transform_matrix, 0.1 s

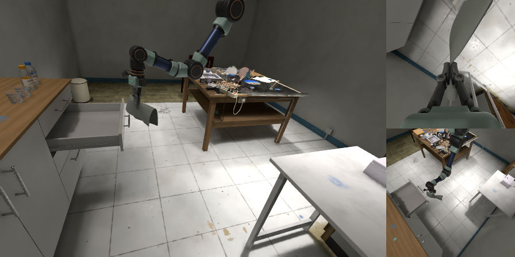R 433 -249 987, 10 0 -99, -99 0 -10, 2. Base. Camera 1047 421 1368, -76 -40 -51, -52 85 11
matrix: 0.003 -0.995 0.100 0.433 -1.000 -0.003 -0.002 -0.249 0.003 -0.100 -0.995 0.987; gripper: 0.002
base: 0.000 0.000 0.000

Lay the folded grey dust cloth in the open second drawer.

matrix: 0.003 -0.995 0.100 0.434 -1.000 -0.003 -0.003 -0.250 0.003 -0.100 -0.995 0.988; gripper: 0.006
base: 0.028 -0.014 -0.056
